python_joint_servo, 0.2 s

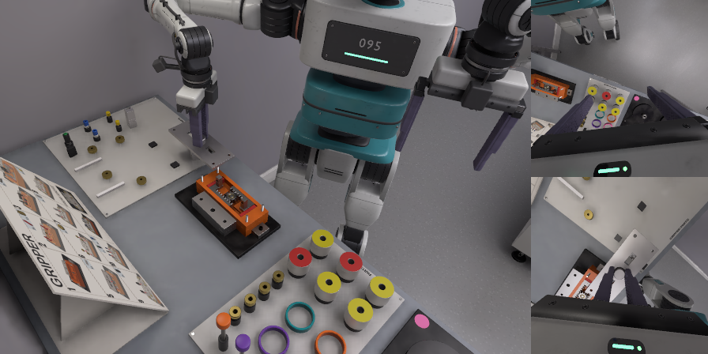R joints 76 88 -73 133 92 -93 -45, 305 -351 968, -1 0 -100, -100 -1 1, 25. L joints 134 37 -107 99 -54 96 -121, 407 167 1174, 0 0 -100, 0 100 0, 128. Torso joints 388. Base. Camera 1012 -13 1613, -69 -15 -71, -29 95 8
right.servo_j([1.331, 1.530, -1.270, 2.320, 1.612, -1.628, -0.789])
right.gripper.move(0.025)
left.servo_j([2.346, 0.646, -1.863, 1.730, -0.945, 1.678, -2.116])
left.gripper.move(0.128)
torso.move(0.388)
base.move(0.000, 0.000, 0.000)

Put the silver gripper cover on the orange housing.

right.servo_j([1.336, 1.321, -1.256, 2.252, 1.586, -1.673, -0.656])
right.gripper.move(0.000)
left.servo_j([2.346, 0.648, -1.863, 1.730, -0.945, 1.678, -2.117])
